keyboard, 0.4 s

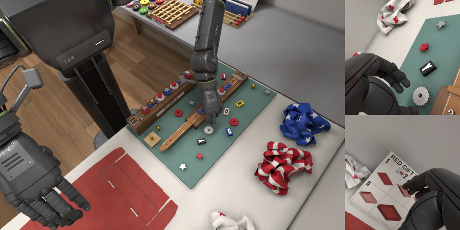R -198 322 92, 0 100 0, 67 0 -74, 81, tips 13 -10 103, 18 89 104, 3 89 105, -11 90 102, -24 88 86. L 69 644 414, 0 100 1, -25 -1 97, 28, tips 13 -19 105, 20 -59 105, 5 -59 105, -8 -34 56, -18 -33 50. Base. Camera 723, -8 83 55, 100 9 0

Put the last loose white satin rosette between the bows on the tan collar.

L> d4 f12 s14 e6
